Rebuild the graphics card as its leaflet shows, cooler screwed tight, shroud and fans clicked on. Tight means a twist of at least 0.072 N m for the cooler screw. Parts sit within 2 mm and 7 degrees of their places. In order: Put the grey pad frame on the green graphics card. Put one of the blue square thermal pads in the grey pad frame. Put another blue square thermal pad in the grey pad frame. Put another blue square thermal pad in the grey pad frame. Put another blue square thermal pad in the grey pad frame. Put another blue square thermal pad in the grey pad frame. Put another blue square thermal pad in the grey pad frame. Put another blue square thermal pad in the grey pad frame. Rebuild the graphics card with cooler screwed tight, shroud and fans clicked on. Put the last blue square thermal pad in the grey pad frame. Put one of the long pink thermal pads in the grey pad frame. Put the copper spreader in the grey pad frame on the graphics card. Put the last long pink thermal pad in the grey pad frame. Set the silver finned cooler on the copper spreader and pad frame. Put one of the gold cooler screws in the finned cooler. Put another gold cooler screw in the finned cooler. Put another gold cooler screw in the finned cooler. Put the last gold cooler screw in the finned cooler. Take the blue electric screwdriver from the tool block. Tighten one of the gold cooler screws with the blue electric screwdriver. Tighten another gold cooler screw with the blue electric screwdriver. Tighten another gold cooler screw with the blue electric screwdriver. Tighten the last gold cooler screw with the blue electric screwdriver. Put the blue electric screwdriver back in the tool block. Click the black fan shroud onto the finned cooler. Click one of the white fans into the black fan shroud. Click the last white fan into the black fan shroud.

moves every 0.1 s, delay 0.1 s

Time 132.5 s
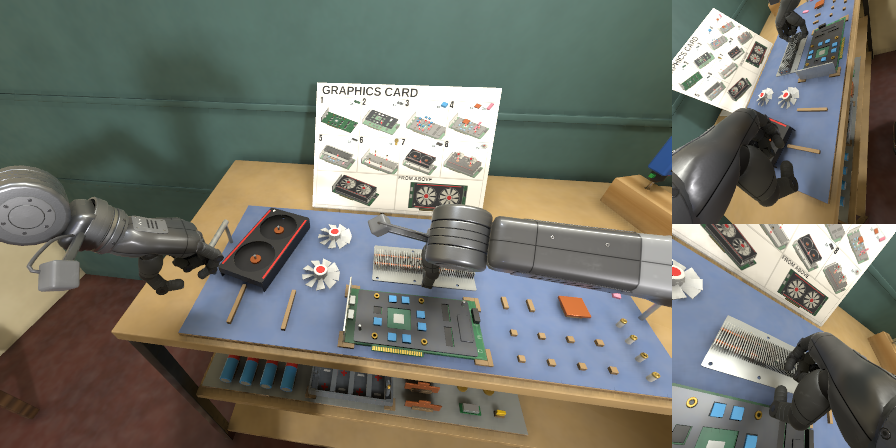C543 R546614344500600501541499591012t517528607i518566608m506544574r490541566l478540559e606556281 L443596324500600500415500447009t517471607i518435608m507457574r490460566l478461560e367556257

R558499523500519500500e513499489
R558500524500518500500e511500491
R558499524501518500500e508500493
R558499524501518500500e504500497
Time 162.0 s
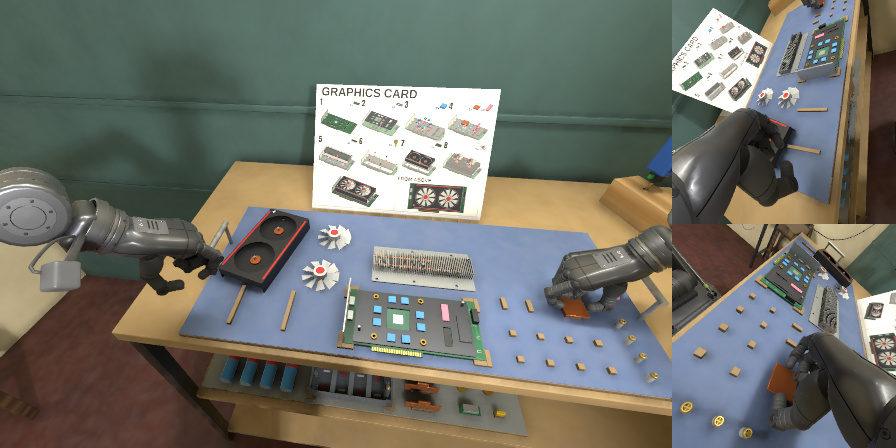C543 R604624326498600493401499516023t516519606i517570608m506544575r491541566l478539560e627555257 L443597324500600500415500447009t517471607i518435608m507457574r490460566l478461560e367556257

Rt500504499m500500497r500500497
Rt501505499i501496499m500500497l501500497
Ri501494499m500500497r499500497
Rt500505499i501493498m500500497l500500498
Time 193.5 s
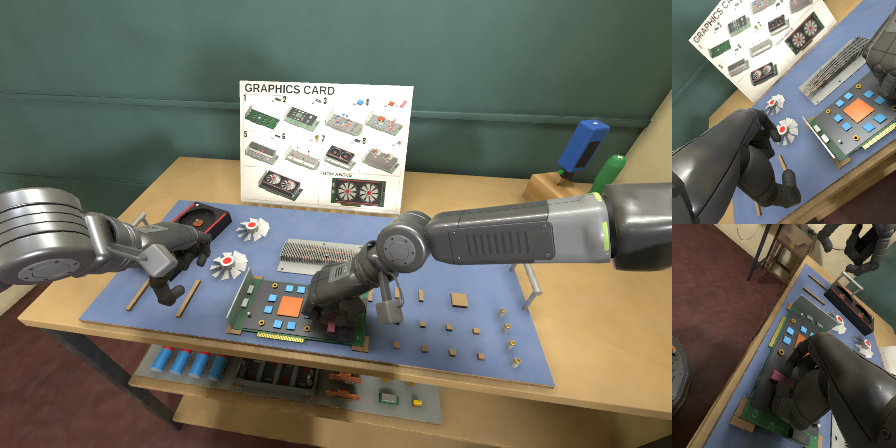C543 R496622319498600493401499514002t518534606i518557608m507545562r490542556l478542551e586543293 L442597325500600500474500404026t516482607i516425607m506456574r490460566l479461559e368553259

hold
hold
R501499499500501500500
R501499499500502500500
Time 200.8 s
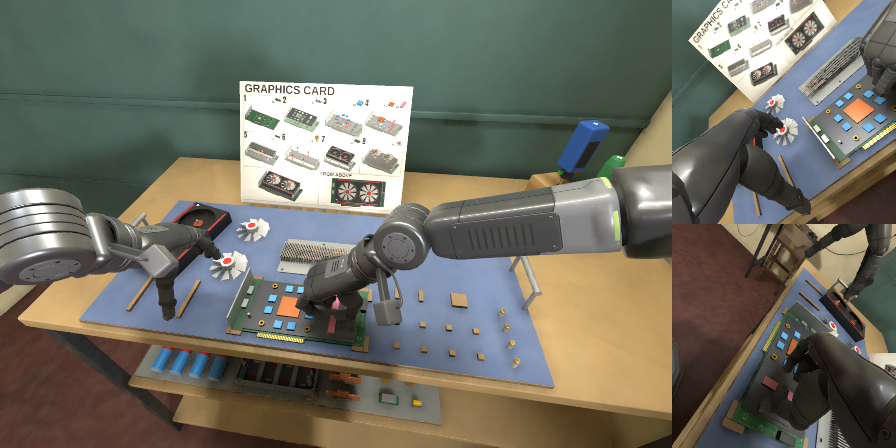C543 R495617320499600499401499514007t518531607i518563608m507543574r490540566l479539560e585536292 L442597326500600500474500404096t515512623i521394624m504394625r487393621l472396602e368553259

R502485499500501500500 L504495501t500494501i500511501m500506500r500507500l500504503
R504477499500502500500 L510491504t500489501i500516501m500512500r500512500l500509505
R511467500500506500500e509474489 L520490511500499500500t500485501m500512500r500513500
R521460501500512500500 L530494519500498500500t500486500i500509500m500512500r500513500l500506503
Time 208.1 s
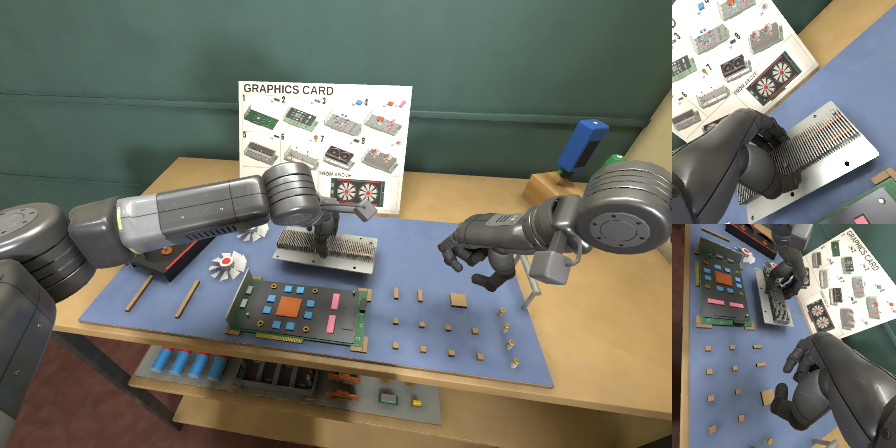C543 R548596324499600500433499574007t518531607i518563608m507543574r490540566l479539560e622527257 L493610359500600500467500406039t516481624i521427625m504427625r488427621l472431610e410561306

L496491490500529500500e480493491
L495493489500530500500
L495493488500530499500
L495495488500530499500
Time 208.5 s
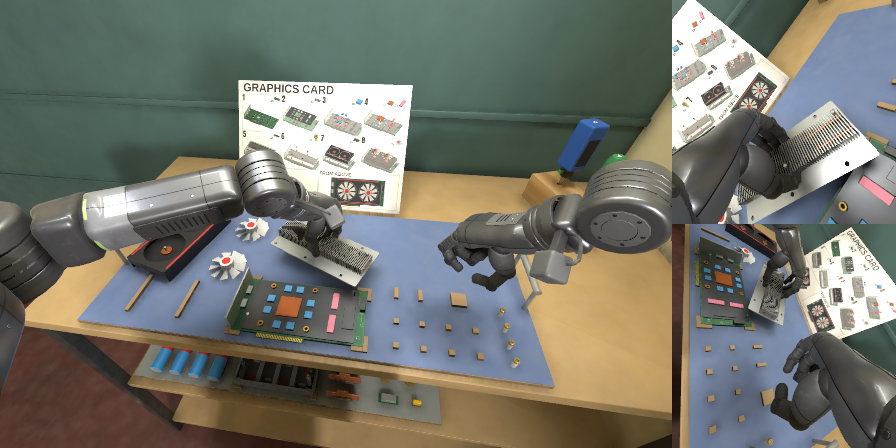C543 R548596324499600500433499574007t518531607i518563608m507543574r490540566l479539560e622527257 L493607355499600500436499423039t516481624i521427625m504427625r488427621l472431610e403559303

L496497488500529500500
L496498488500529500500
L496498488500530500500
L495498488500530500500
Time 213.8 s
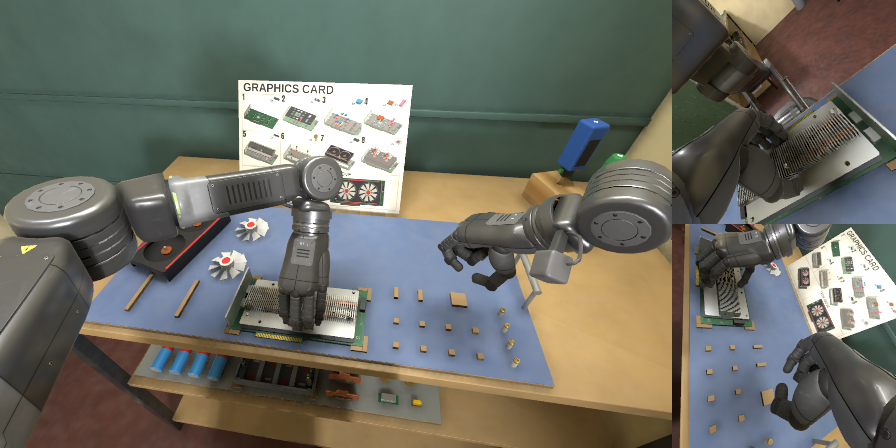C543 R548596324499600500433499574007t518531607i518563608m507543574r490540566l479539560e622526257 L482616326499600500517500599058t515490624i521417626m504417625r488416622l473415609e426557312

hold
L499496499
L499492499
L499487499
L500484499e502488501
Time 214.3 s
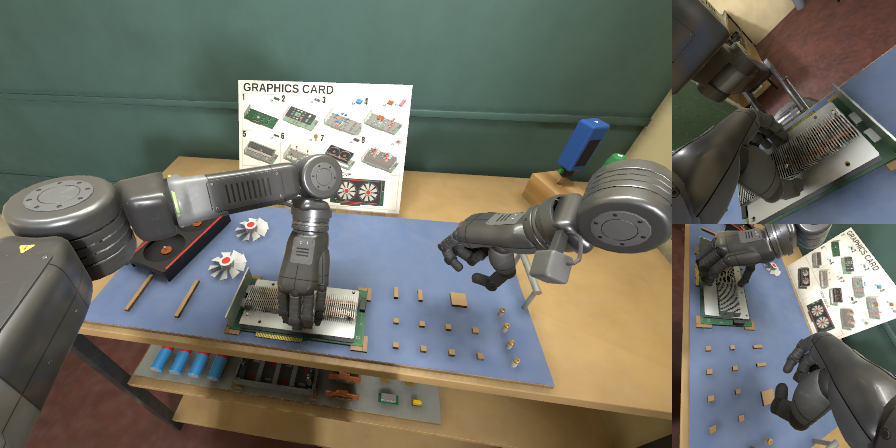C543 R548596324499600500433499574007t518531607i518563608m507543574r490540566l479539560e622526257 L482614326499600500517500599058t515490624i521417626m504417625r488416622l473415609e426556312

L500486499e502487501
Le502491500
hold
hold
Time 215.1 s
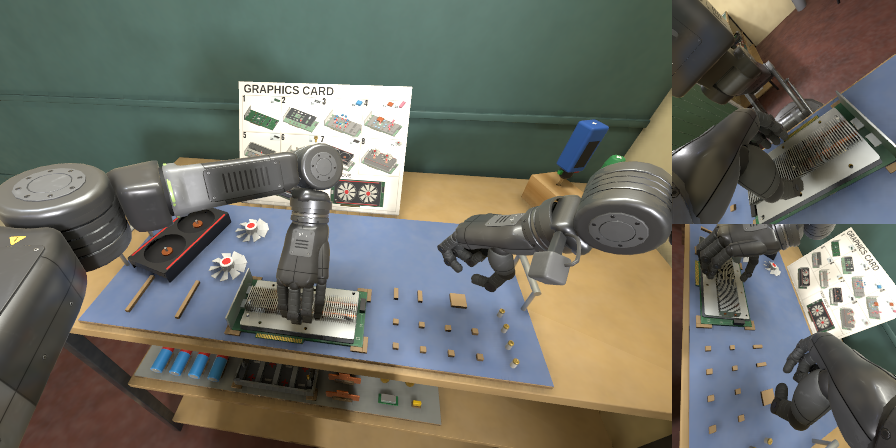C543 R548597325499600500433499574007t518531607i518563608m507543574r490540566l479539560e622527257 L482611326499600500517500599058t515490624i521417626m504417625r488416622l473415609e426553312

R508496496501491501500 L499491499
R515498494501485501500 L498485499500496500500
R521500492501480502500 L497482499500490500500
R525505491501475502500 L493479500500481500500
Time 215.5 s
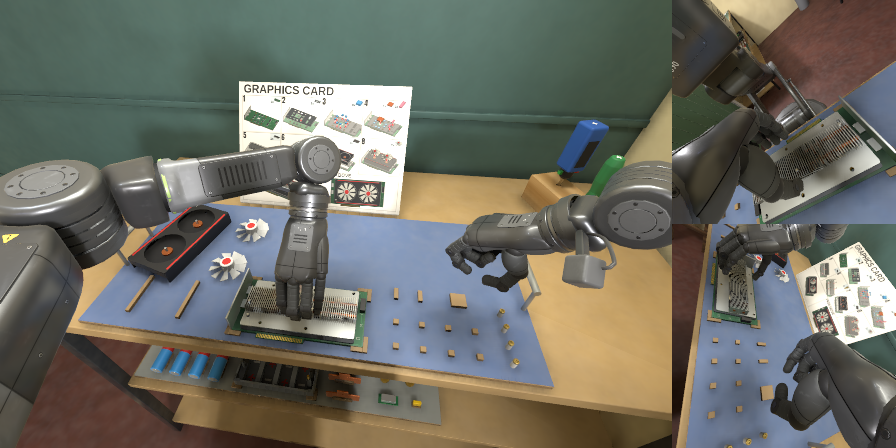C543 R554596323497600501421497561007t518531607i518563608m507543574r490540566l479539560e626533253 L481606326499600500511500599058t515490624i521417626m504417625r488416622l473415609e424551312

R527509490502471502500 L490480499500474499500e475492493
R526515490502469502500 L486481499500468499500e467492489
R523519491501469503500 L482483499500465500500e462493485
R519524493500469503500 L479485499500464500500e459495481
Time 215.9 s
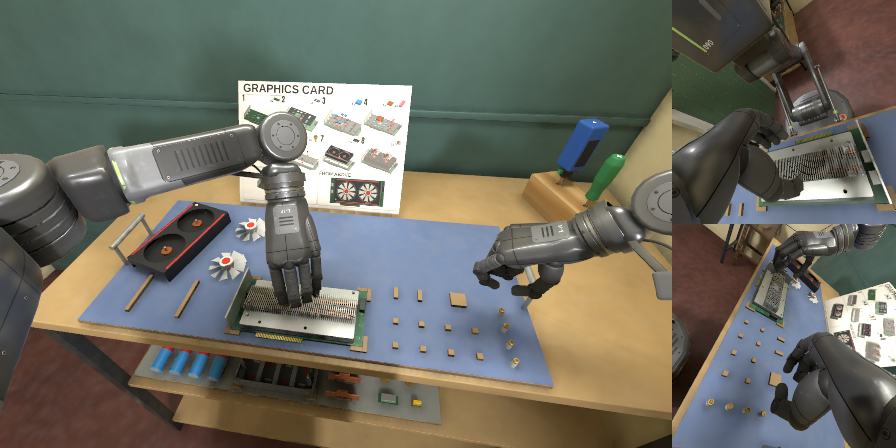C543 R565603318493600501402493520007t518531607i518563608m507543574r490540566l479539560e630543250 L476598326499600500465499594058t515490624i521417626m504417625r488416622l473415609e412547307

R514528494500470502500 L477489499500465499500e457496477
R509530496501476502500 L476491498500465499500
R505530497501483501500 L474494498500465500500
R502525498500491500500 L474495497500464500500
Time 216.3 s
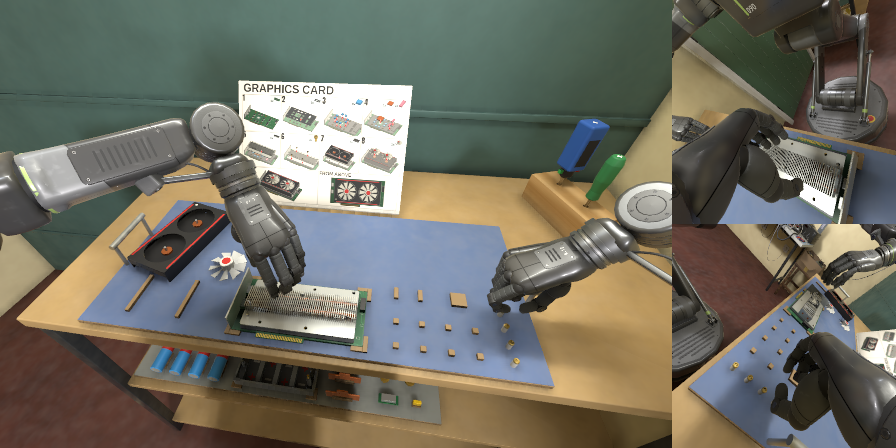C543 R569613317490599499401490492007t518531607i518563608m507543574r490540566l479539560e628550255 L468595326499600500429499571058t515490624i521417626m504417625r488416622l473415609e395546297

R501518499e496505508 L475497497500465499500e462500466
R500510500 L475498497500464499500e464499463
L474499497500464500500
L475499498500465500500
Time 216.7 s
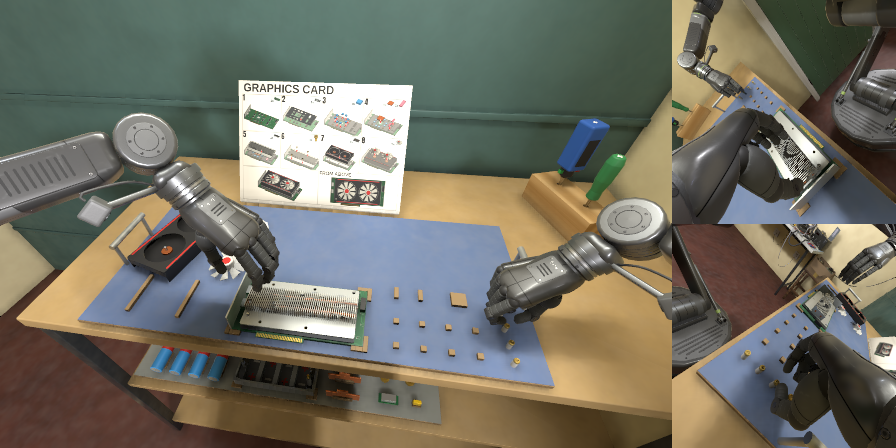C543 R570619317491600498401490489007t518531607i518563608m507543574r490540566l479539560e627551257 L459595326500600500404500529058t515490624i521417626m504417625r488416622l473415609e380547283

L475500498500465500500
L475499498500465500500
R501499499 L476499498500465500500
L477499498500467500500
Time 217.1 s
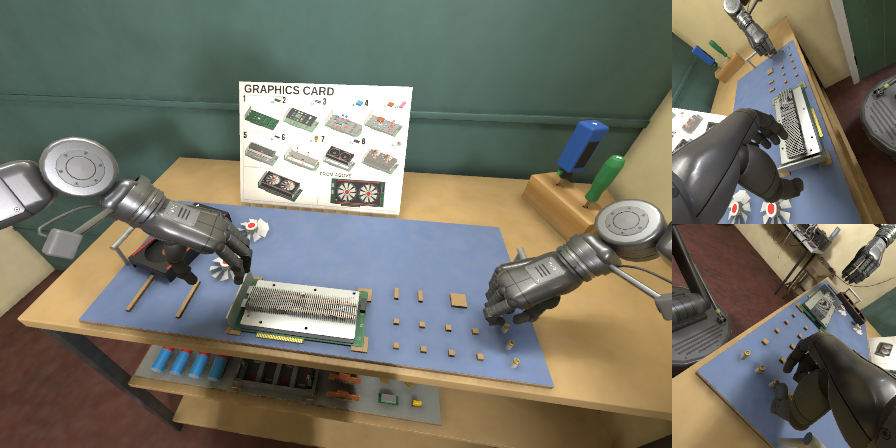C543 R570619317491600498401491489007t518531607i518563608m507543574r490540566l479539560e627551258 L449595326500600500402500481058t515490624i521417626m504417625r488416622l473415609e371549268

L479500498501470500500
L485502498501476500500
L490504498500483500500
L496503499500491500500
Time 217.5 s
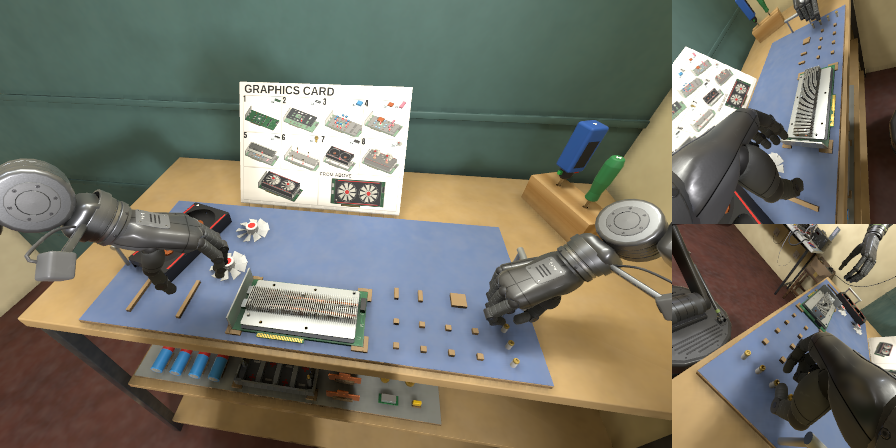C543 R570619317491600498401491489007t518531607i518563608m507543574r490540566l479539560e627551258 L442596326500600500414500449058t515490624i521417626m504417625r488416622l473415609e367551258

hold
hold
L500499499
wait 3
L501500498
hold
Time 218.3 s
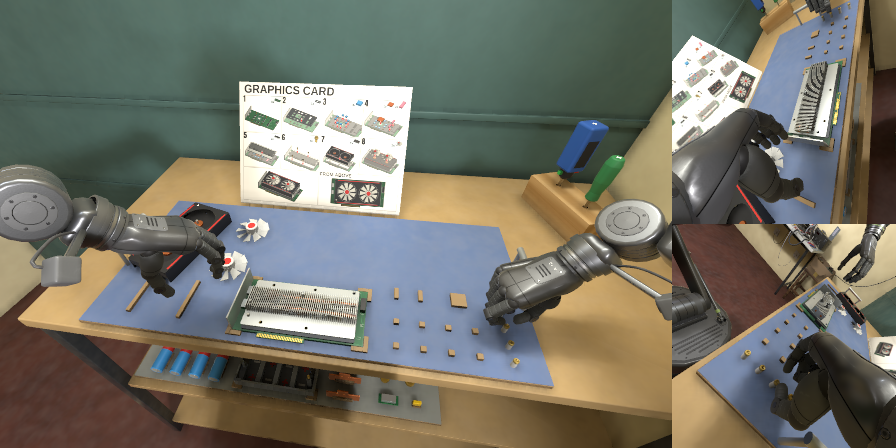C543 R570619317491600498401491489007t518531607i518563608m507543574r490540566l479539560e627551258 L442597326500600500415500447058t515490624i521417626m504417625r488416622l473415609e367551257

hold
hold
R501505500
R501510500
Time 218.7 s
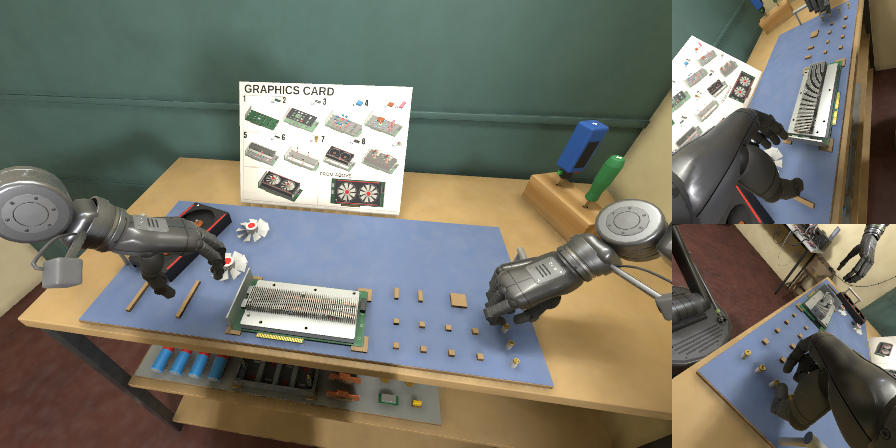C543 R570620317491600498401491489007t518531607i518563608m507543574r490540566l479539560e627551258 L442597325500600500415500447058t515490624i521417626m504417625r488416622l473415609e367551257

R501511500
R500507500
R500505499
R500503498
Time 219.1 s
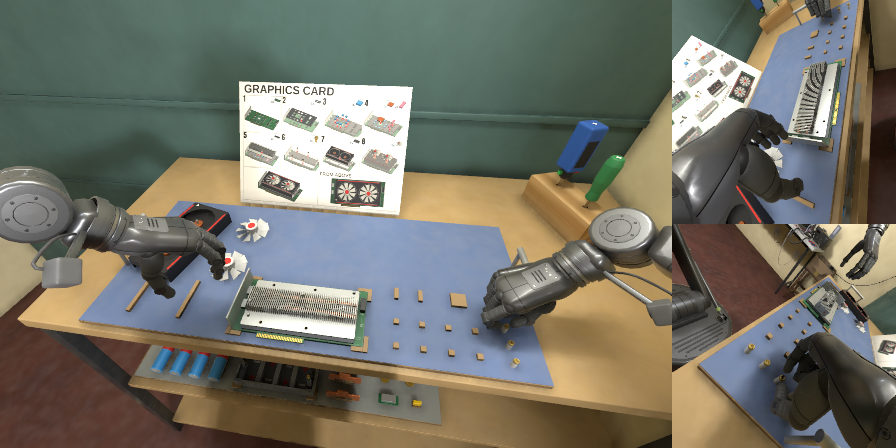C543 R570623317491600498401491489007t518531607i518563608m507543574r490540566l479539560e626553258 L442597325500600500415500447058t515490624i521417626m504417625r488416622l473415609e367551257

hold
hold
Rt500503500i500497500
Rt500505500i501495500
Ri501495500
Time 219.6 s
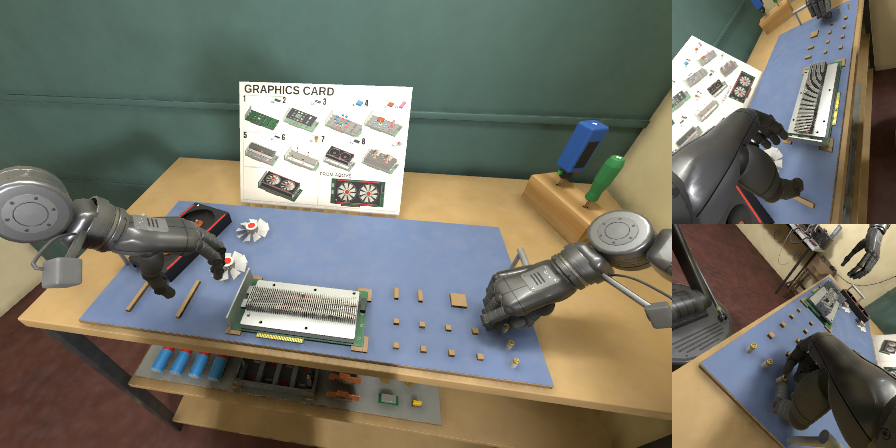C543 R570624317491600498401491489002t518535607i519559608m507543574r490540566l479539560e626554258 L442597325500600500415500447058t515490624i521417626m504417625r488416622l473415609e367551257

Ri500496500
Rt500500499
Rt500498499i500499499m500500499r500501499l500500499
Rm500500498r500501498l500500498
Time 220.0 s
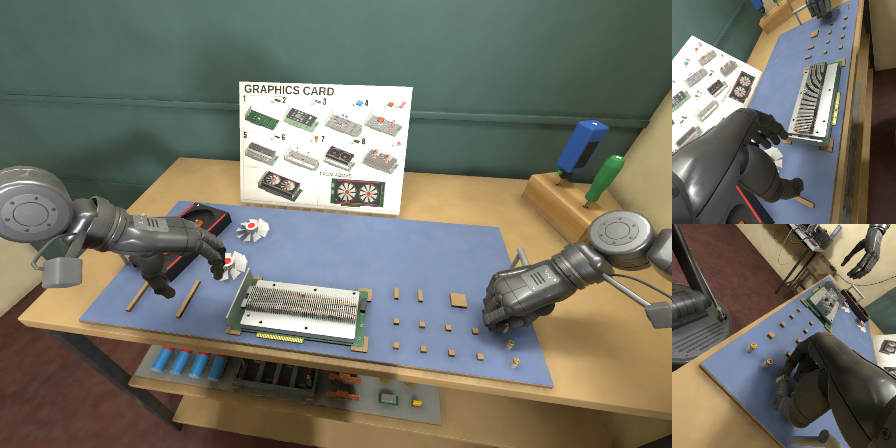C543 R570624317491600498401491489000t518535606i518557608m507543574r490540566l479539560e626554258 L442597325500600500415500447058t515490624i521417626m504417625r488416622l473415609e367551257

Rt500501500i500498499m500500497
Rt500501500r500500498l500500498
hold
Rt500501499
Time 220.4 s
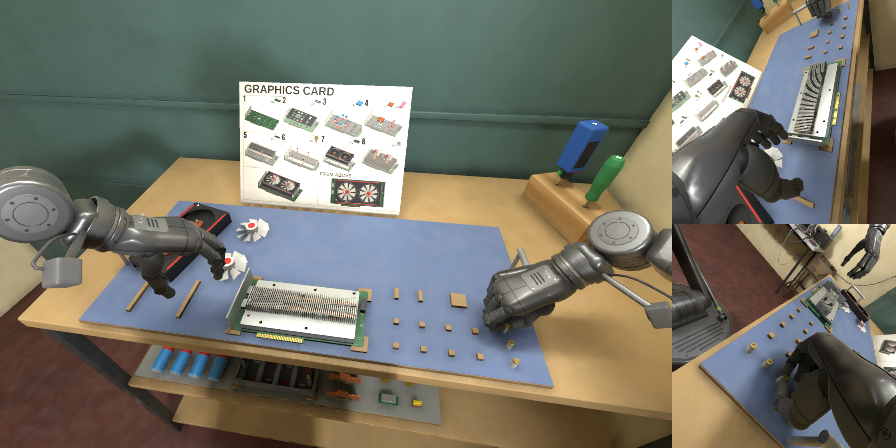C543 R570624317491600498401491489000t518535606i519556608m507543571r490540563l478539557e626554258 L442597325500600500415500447058t515490624i521417626m504417625r488416622l473415609e367551257

Ri500498499r500500499
Rm500500499
Rt500501500
hold
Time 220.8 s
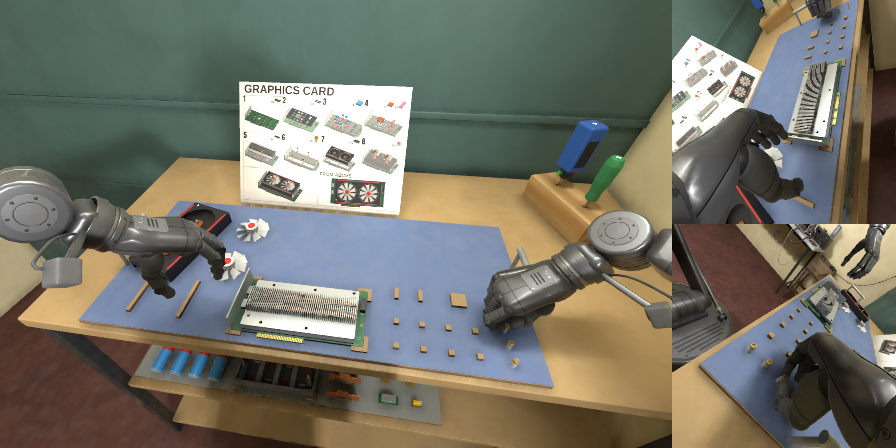C543 R570624317491600498401491489000t518535606i519556608m507543570r490540562l478539557e626554258 L442597325500600500415500447058t515490624i521417626m504417625r488416622l473415609e367551257

R500497500
R500495500i500499500
R500494500
R500493499m500500501
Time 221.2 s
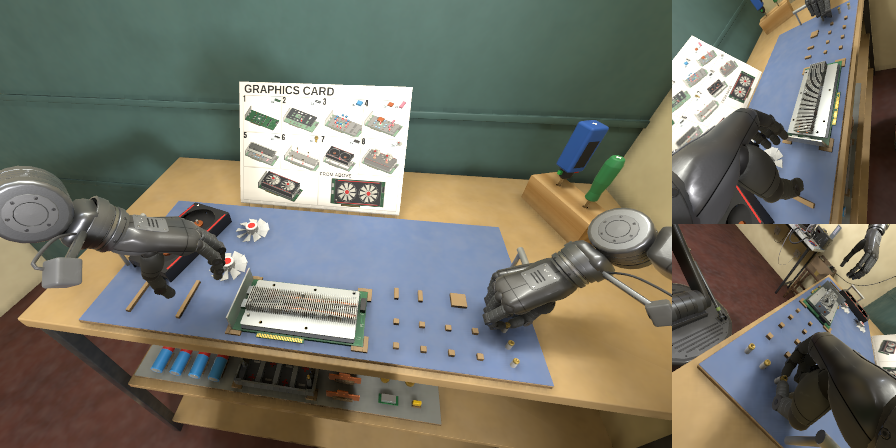C543 R570623317491600498401491489000t518535606i519556608m507543570r490540562l478539557e626553258 L442597325500600500415500447058t515490624i521417626m504417625r488416622l473415609e367551257

R500492499r500500501
R501491499
R501491499
R500493499
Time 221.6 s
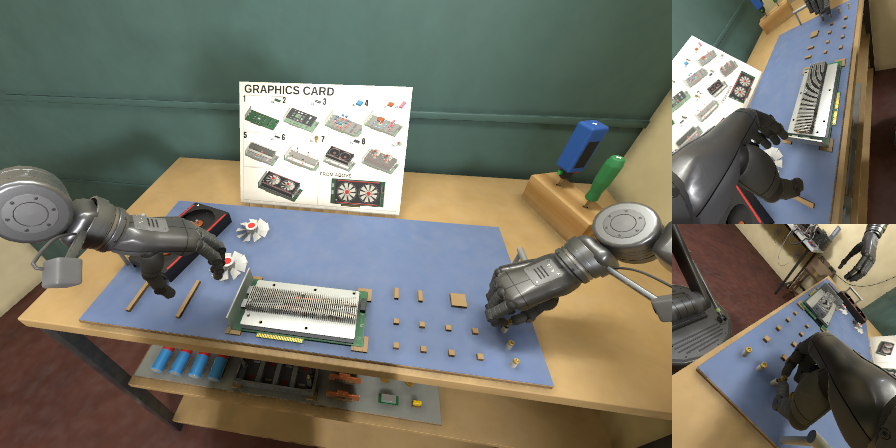C543 R570620317491600498401491489000t517535606i519556608m507543571r490540563l478539557e627552258 L442597325500600500415500447058t515490624i521417626m504417625r488416622l473415609e367551257

R500495499
hold
hold
hold
R499493499
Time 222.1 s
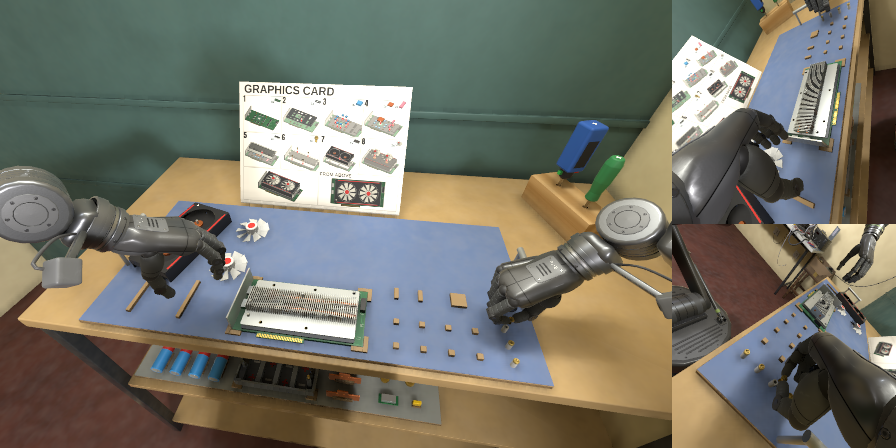C543 R570619317491600498401491489000t517535606i519556608m507543571r490540563l478539557e627552258 L442597325500600500415500447058t515490624i521417626m504417625r488416622l473415609e367551257

R496487500
R486484502
R474486505e492492513
R459491509e486493522
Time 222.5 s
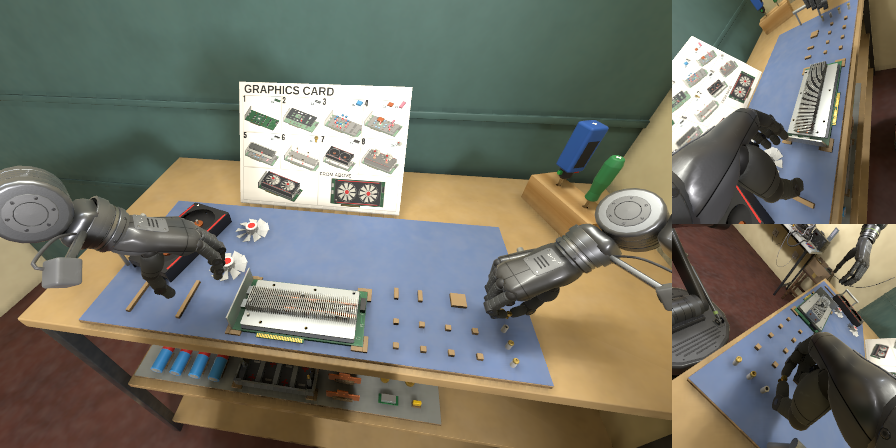C543 R563613319491600498401491489000t517535606i519556608m507543571r490540563l478539557e625550260 L442597325500600500415500447058t515490624i521417626m504417625r488416622l473415609e367551257

R449495512e480494529
R442499512e476497532
R442499512e472499534
R442499512e469497533
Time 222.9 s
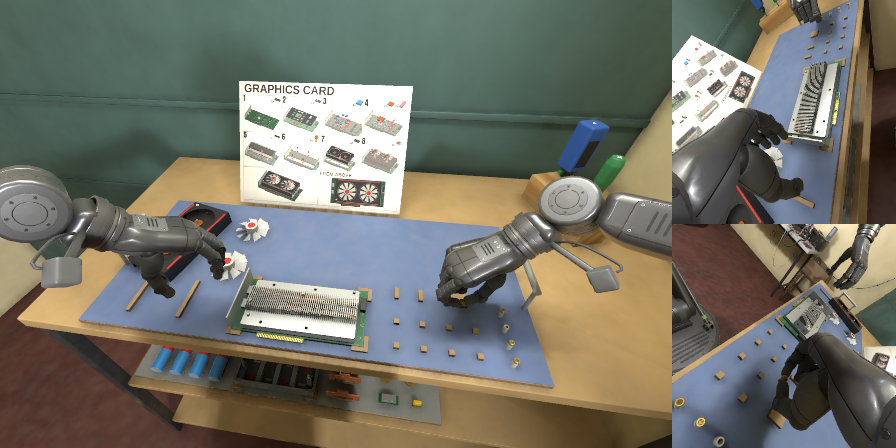C543 R541613324491600498401491489000t517535606i519556608m507543571r490540563l478539557e616548272 L442597325500600500415500447058t515490624i521417626m504417625r488416622l473415609e367551257

R443498513501500501500e466499533 L500498499
R443498513e463497531
R442500513e459500531
R442499513e457501529
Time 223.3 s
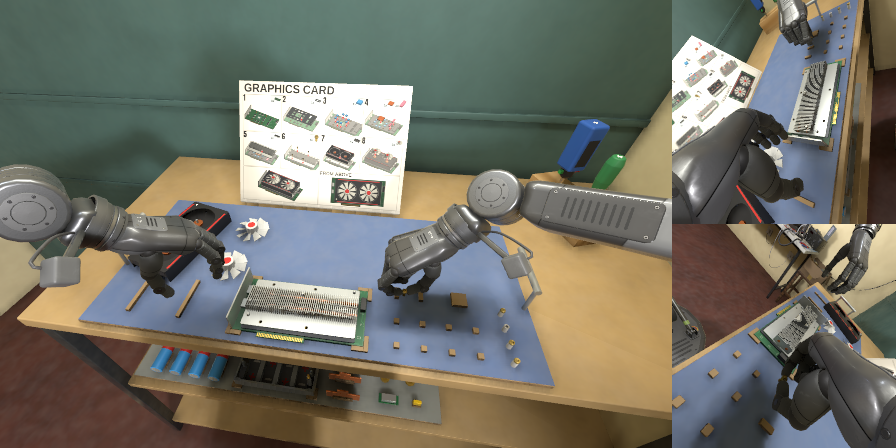C543 R521613329491600498401491488000t517535606i519556608m507543571r490540563l478539557e602547284 L442597325500600500415500447058t515490624i521417626m504417625r488416622l473415609e367551257

R442500512e456504526
R443499512e454504523
R444498513e451502520
R452502510e455505516
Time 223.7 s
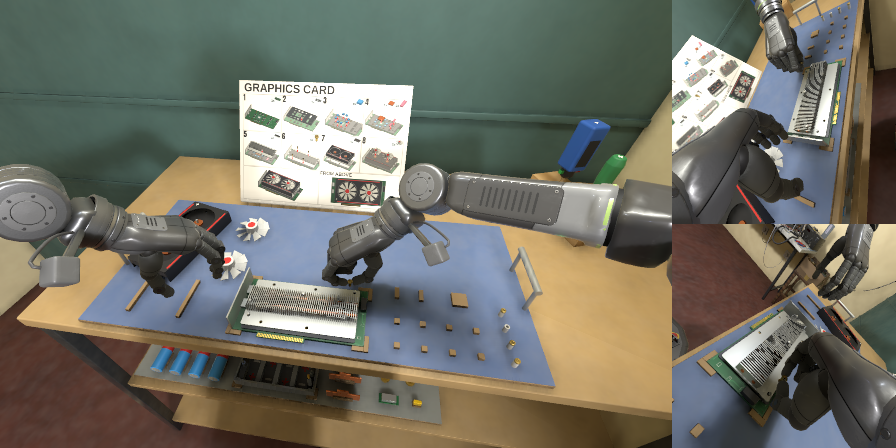C543 R498613334491600498401490489000t517535606i519556608m507543571r490540563l478539557e583548294 L442597325500600500415500447058t515490624i521417626m504417625r488416622l473415609e367551257

R463507508e464508511
R480510504
R493511501
R501507500
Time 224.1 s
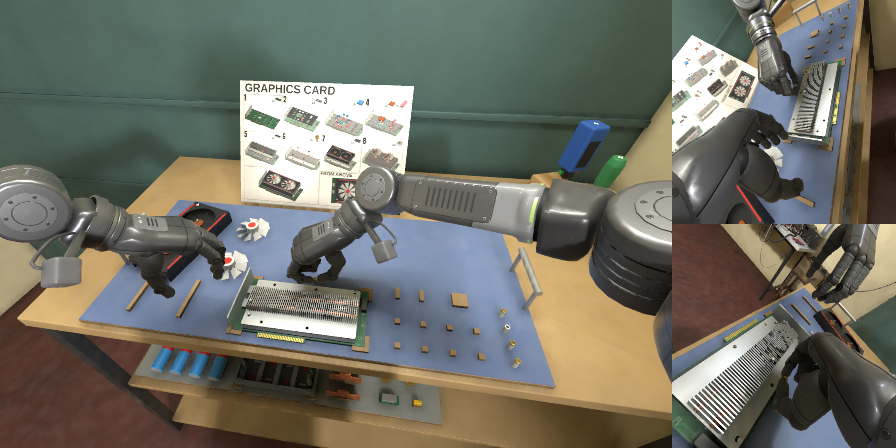C543 R487617336491600498401491489000t517535606i519556608m507543571r490540563l478539557e574551297 L442597325500600500415500447058t515490624i521417626m504417625r488416622l473415609e367551257

hold
hold
hold
R501500498
R502502498
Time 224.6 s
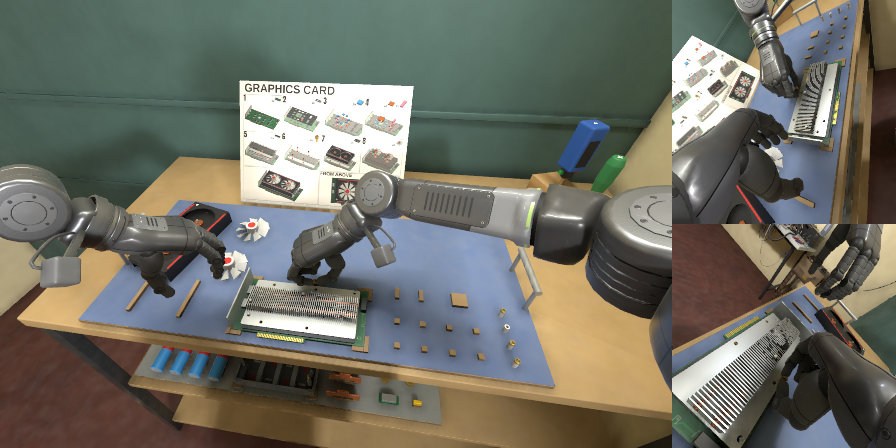C543 R487618337490600498401490489000t517535606i519556608m507543571r490540563l478539557e574552297 L442597325500600500415500447058t515490624i521417626m504417625r488416622l473415609e367551257

R502503498
R501503499
hold
R501501499 L501499499
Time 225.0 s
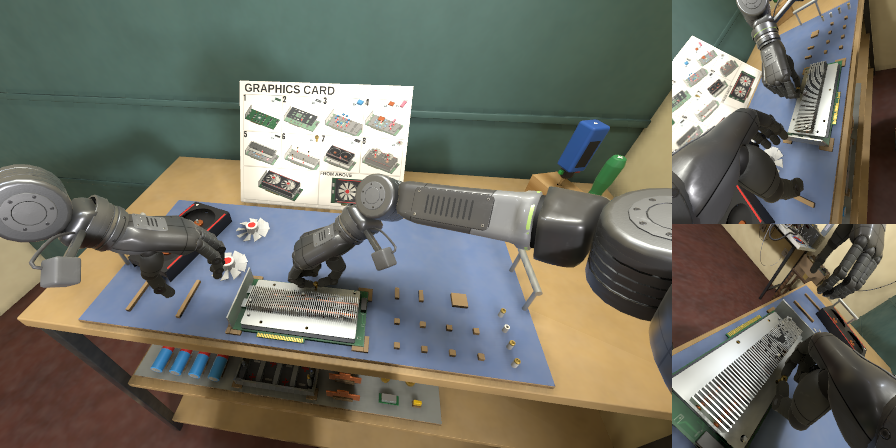C543 R488619336490600498401490489000t517535606i519556608m507543571r490540563l478539557e574553297 L442597325500600500415500447058t515490624i521417626m504417625r488416622l473415609e367551257

R501500499
hold
hold
hold
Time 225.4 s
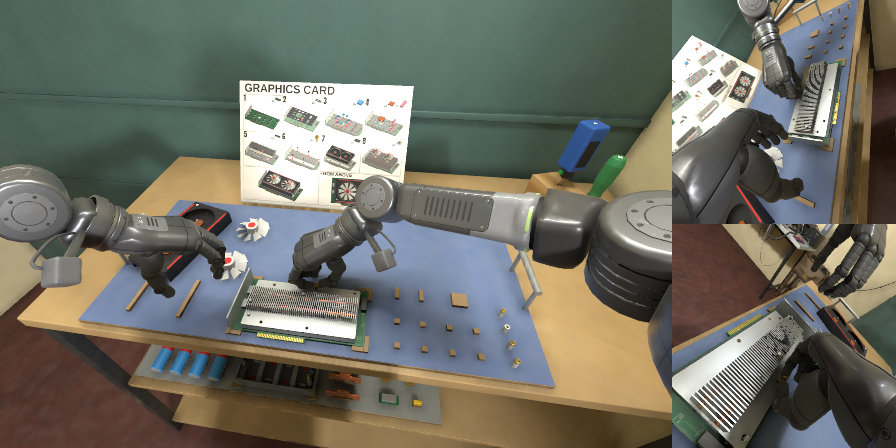C543 R488620336490600498401490489000t517535606i519556608m507543571r490540563l478539557e574553297 L442597325500600500415500447058t515490624i521417626m504417625r488416622l473415609e367551257

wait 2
R500501499
R500502499
R501503499
R501502499
hold
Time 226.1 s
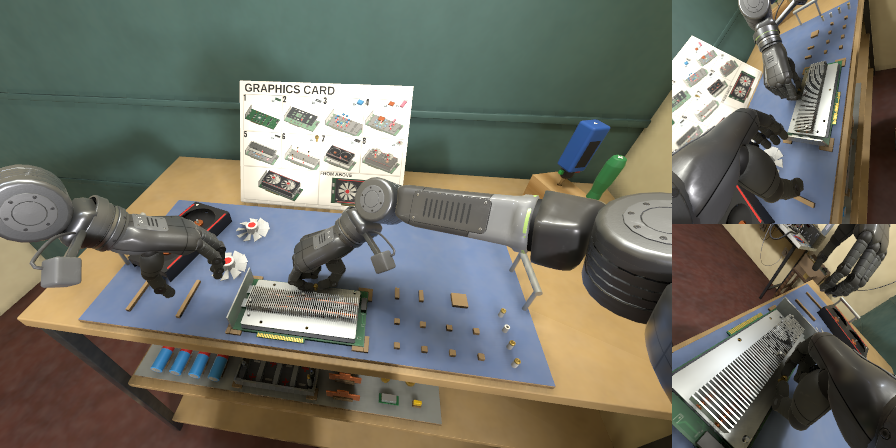C543 R488621336490600498401490489000t517535606i519556608m507543571r490540563l478539557e574554297 L442597325500600500415500447058t515490624i521417626m504417625r488416622l473415609e367551257

R501500499t500501500
Rt500501500
Rt500499500i500501500
Rt500498500i500502500
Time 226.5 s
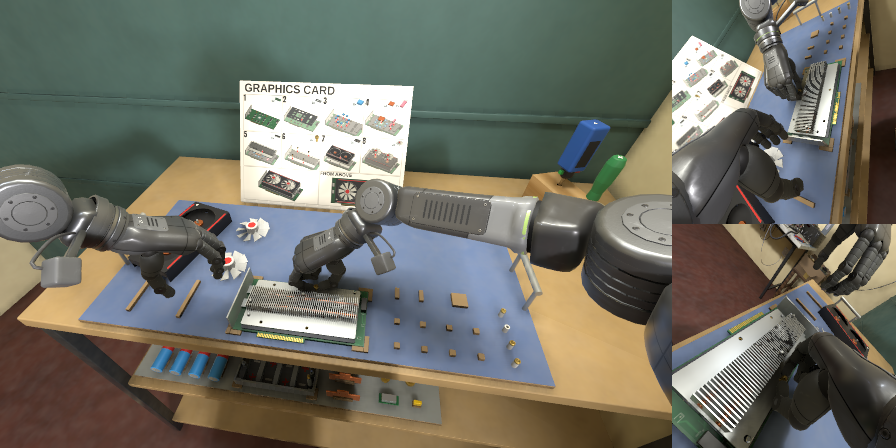C543 R488621336490600498401490489001t517534606i519556608m507543571r490540563l478539557e574554297 L442597325500600500415500447058t515490624i521417626m504417625r488416622l473415609e367551257

Rt500497500i500503500
Rt500497500
Rt500499500i499504500m500500501r500500501l500500501
Rm500500502r500500502l500500502
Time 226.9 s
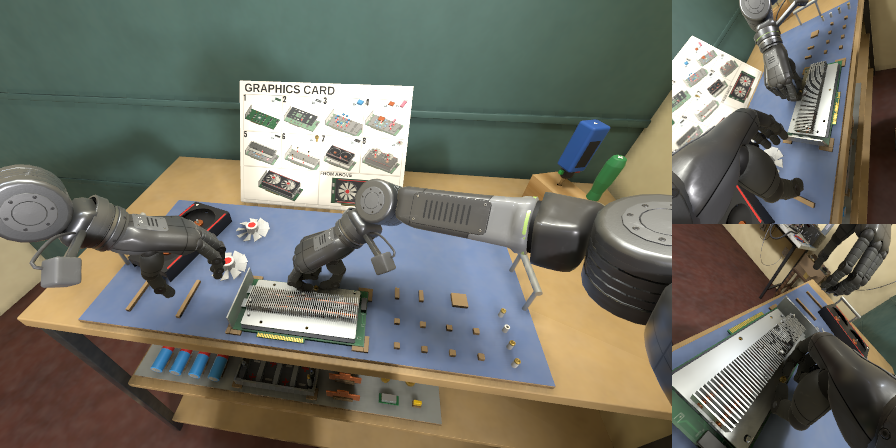C543 R488621336490600498401490489005t517531606i518559608m507543571r490540563l478539557e574554297 L442597325500600500415500447058t515490624i521417626m504417625r488416622l473415609e367551257

Rt500501500m499500503
R501496499r500500502
R501492499l501500501
R501488499
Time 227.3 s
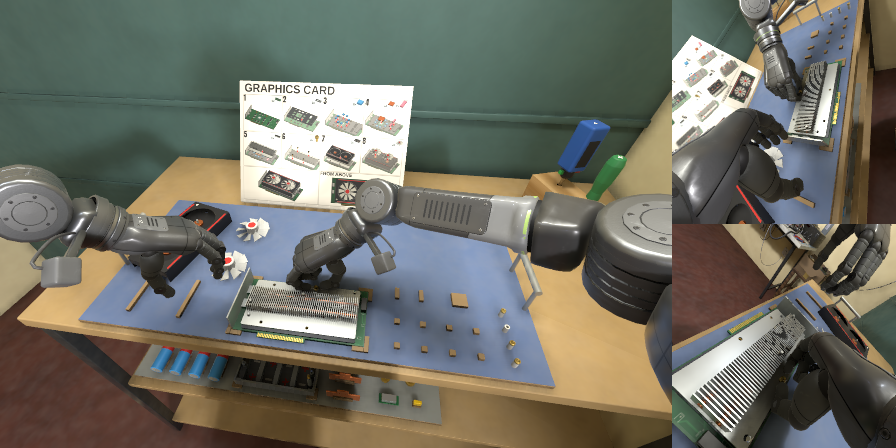C543 R488620336490600498401490489005t517532606i518562608m506543574r490540566l478539559e574554297 L442597325500600500415500447058t515490624i521417626m504417625r488416622l473415609e367551257

R501486499
R501490499
hold
hold
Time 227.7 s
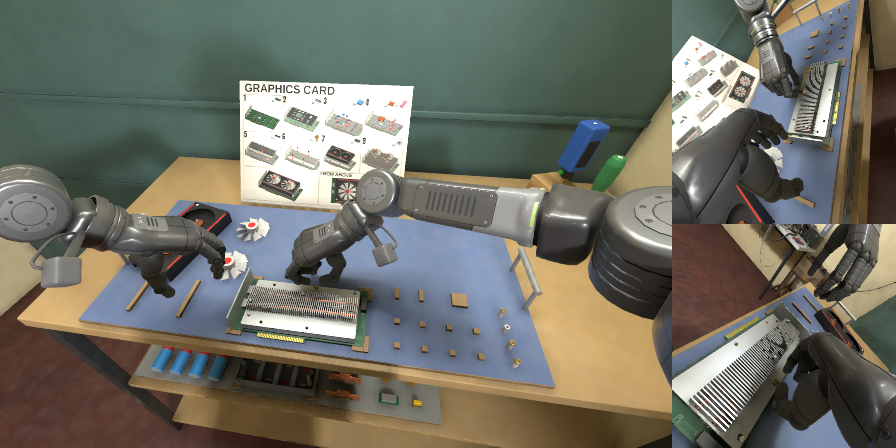C543 R488617336490600498401490489005t517532606i518562608m506543574r490540566l479539559e574552297 L442597325500600500415500447058t515490624i521417626m504417625r488416622l473415609e367551257

hold
R506492497500499500500t500499500i500501500e503493499
R513487495500498500500e510489497
R527488491500497500500e523491493
R539495485500496500500e534496489
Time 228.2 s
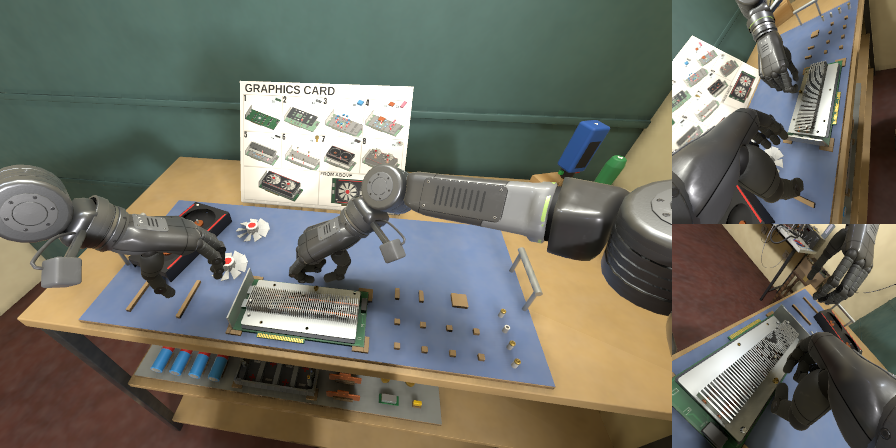C543 R493614335491600498401490486006t517532606i518563608m506543574r490540566l479539559e579549295 L442597325500600500415500447058t515490624i521417626m504417625r488416622l473415609e367551257

R552498482500496500500e544498484
R558499480500495500500e547499479
R560499479499495500500e546500476
R560498478499494500500e544500473
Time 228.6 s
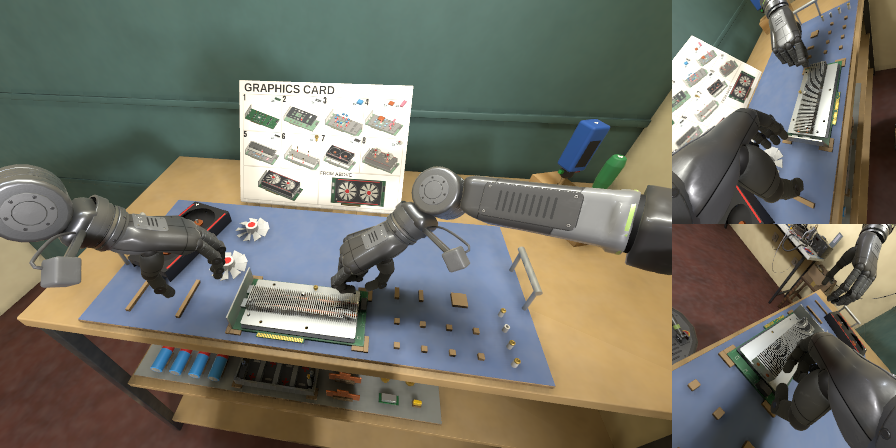C543 R517613327490600498403490480007t517531606i518563608m506543574r490540566l479539559e597548287 L442597325500600500415500447058t515490624i521417626m504417625r488416622l473415609e367551257

R562499478499494500500e543501470
R562498479500494500500e540501468
R562499479500494500500e537501466
R562499478499494500500e534502465
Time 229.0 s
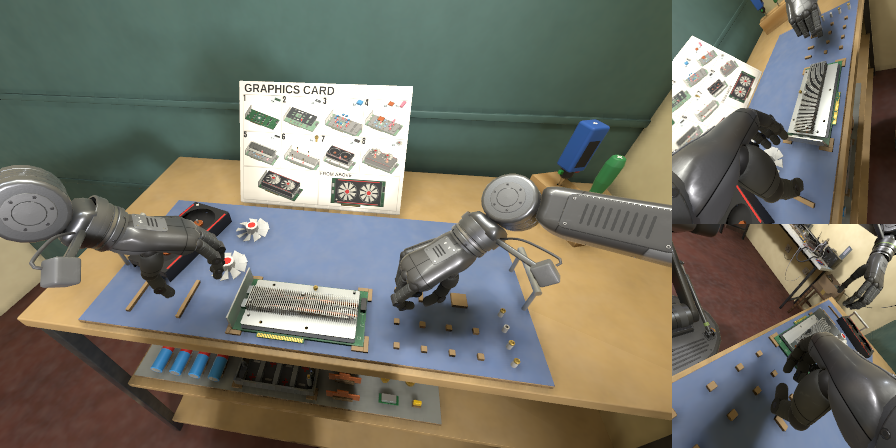C543 R541613318490599497405490472007t517531606i518563608m506543574r490540566l479539559e613549275 L442597325500600500415500447058t515490624i521417626m504417625r488416622l473415609e367551257

R562500478499494499500e530502466
R560500480499495499500e526502467
R554502482500495499500e521501470
R545505484500496500500e515503477
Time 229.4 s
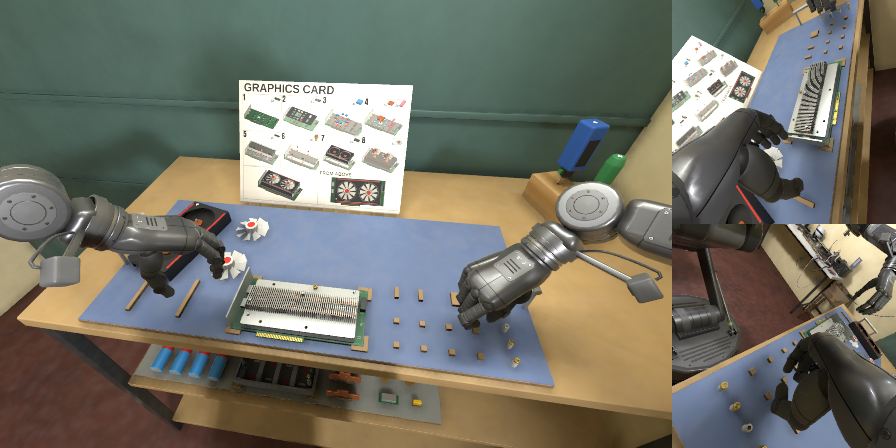C543 R564614311491600497407490465007t517531606i518563608m506543574r490540566l479539559e624549261 L442597325500600500415500447058t515490624i521417626m504417625r488416622l473415609e367551257

R528510490500497500500
R513514495499498499500
R504510499
hold
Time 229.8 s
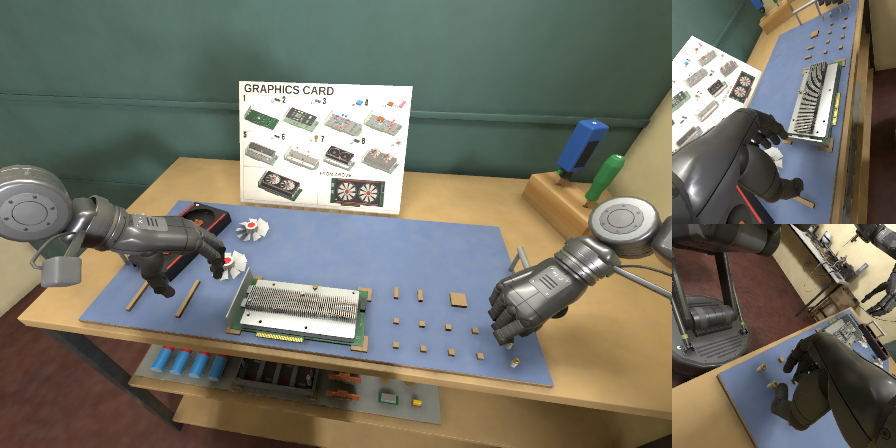C543 R569618309491600496408490463007t517531606i518563608m506543574r490540566l479539559e626551258 L442597325500600500415500447058t515490624i521417626m504417625r488416622l473415609e367551257

R500500499
hold
hold
R501505499
R501510499
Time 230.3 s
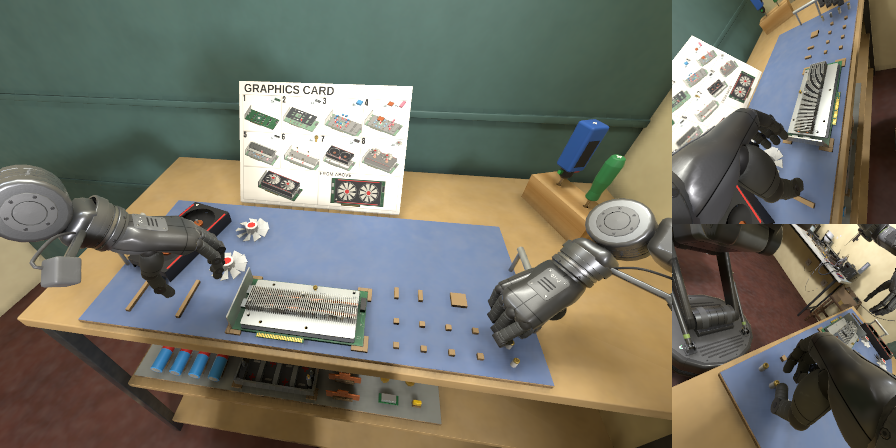C543 R569618309492600496407491463007t517531606i518563608m506543574r490540566l479539559e626552259 L442597325500600500415500447058t515490624i521417626m504417625r488416622l473415609e367551257

R501511499
R500508499
R500505500
R500503500
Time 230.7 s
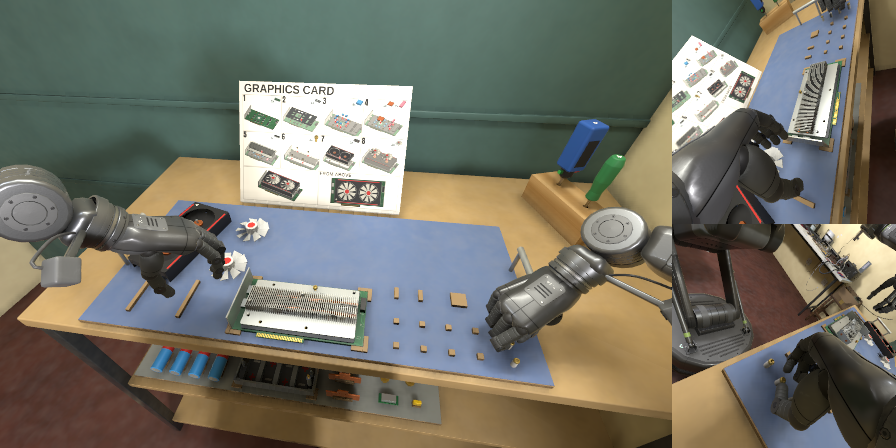C543 R569623309491600495407490463007t517531606i518563608m506543574r490540566l479539559e626554259 L442597325500600500415500447058t515490624i521417626m504417625r488416622l473415609e367551257

hold
hold
Rt500503500i500497500
Rt500505500i500495500
Ri500495500
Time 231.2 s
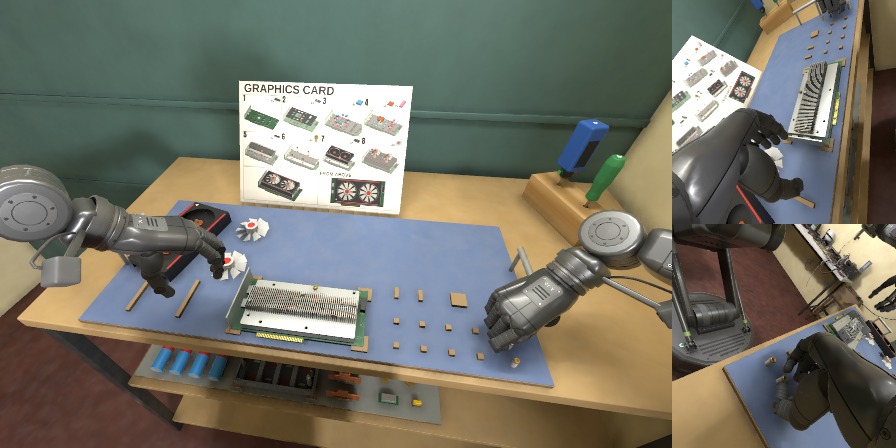C543 R569623309492600496407491463005t517533606i518562608m506543574r490540566l479539559e626554259 L442597325500600500415500447058t515490624i521417626m504417625r488416622l473415609e367551257

Ri501496499
hold
Rt500498499m500500499r500500499l500500499
Rm500500498r500500498
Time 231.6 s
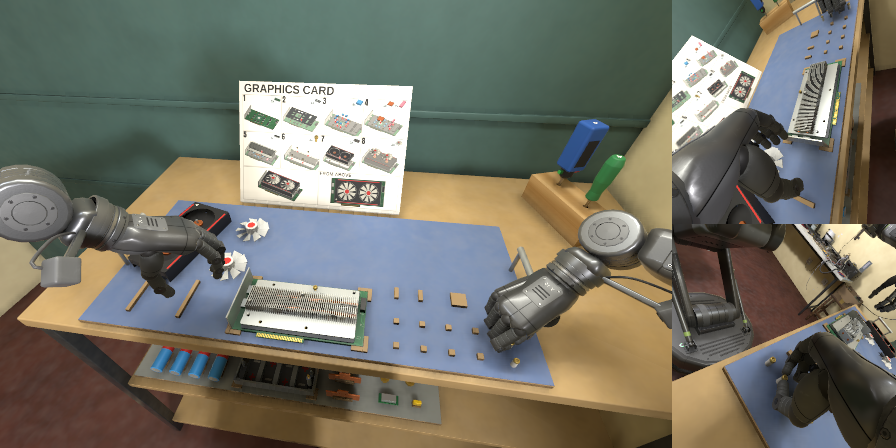C543 R569623309492600496407490463000t517536606i519558608m506543574r490540566l479539559e626554259 L442597325500600500415500447058t515490624i521417626m504417625r488416622l473415609e367551257

Rt500499499i500498499r500500497l500500498
Rm500500498
Rl500500498
hold
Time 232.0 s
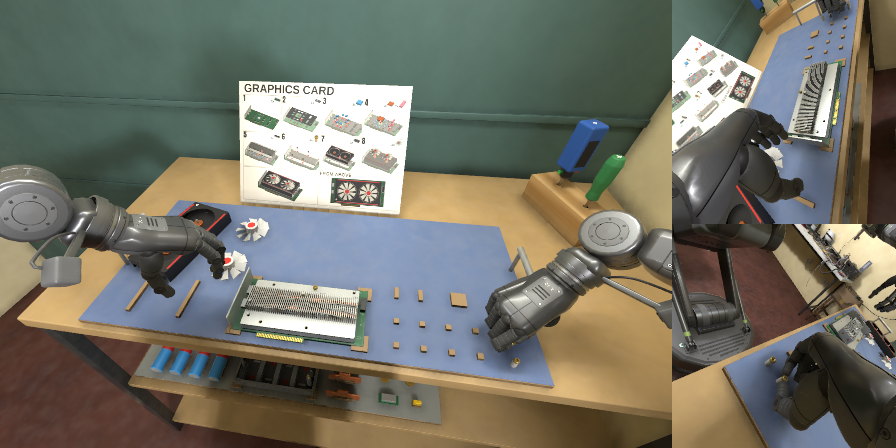C543 R569623309492600496407491463000t517534605i519556607m506543571r490540563l479539557e626554259 L442597325500600500415500447058t515490624i521417626m504417625r488416622l473415609e367551257

Ri500499500m500500499
Rr500501499
hold
hold
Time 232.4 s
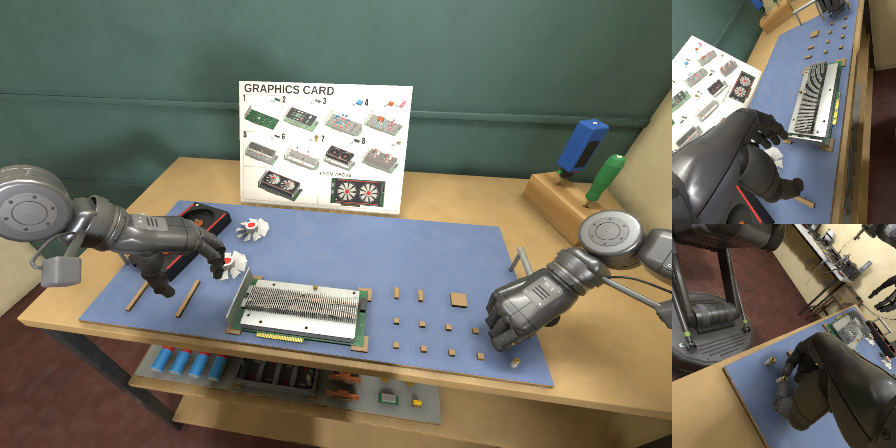C543 R569623309492600496407491463000t517534605i519556607m506543570r490541562l479539556e626554259 L442597325500600500415500447058t515490624i521417626m504417625r488416622l473415609e367551257

R500497499
R500496499
R500494499
R501493499r500500501
